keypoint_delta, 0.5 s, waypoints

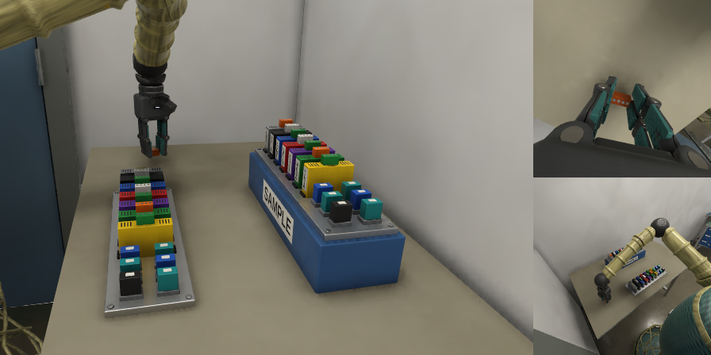R -287 388 1169, 0 100 0, -81 0 -58, 29. Base. Camera 435, 2 37 93, 100 -5 0

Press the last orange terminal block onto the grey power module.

R501489498476501483522501517 B500500500
